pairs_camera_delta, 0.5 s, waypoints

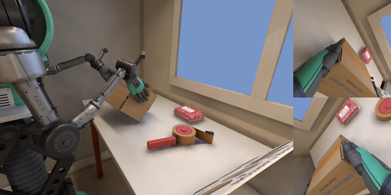R -73 -68 794, -37 -4 93, 69 66 30, 29, tips 56 104 74, 27 143 98, 4 153 102, -17 144 98, -40 123 85. L -160 -109 900, 77 48 -43, -21 -44 -87, 30, tips 56 -104 74, 27 -144 96, 4 -154 101, -18 -145 97, -40 -123 85. Base. Camera 435, 1 -94 -34

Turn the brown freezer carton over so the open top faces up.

R: position x=+30 y=+17 z=+45 rotation rx=-19.0 ry=-10.8 rz=+23.4 grip=-1 index index_x=+0 index_y=-2 index_z=+2 middle middle_x=+0 middle_y=+0 middle_z=-4 ring ring_x=+0 ring_y=-2 ring_z=+1 | L: position x=+34 y=+19 z=+38 rotation rx=-21.0 ry=-7.7 rz=+22.8 grip=-4 thumb thumb_x=+0 thumb_y=+0 thumb_z=+0 index index_x=+0 index_y=+3 index_z=+3 middle middle_x=+0 middle_y=+6 middle_z=+6 ring ring_x=+1 ring_y=+5 ring_z=+5 little little_x=+0 little_y=+1 little_z=+1 | base forward=+0 left=+0 turn_left=+0.0
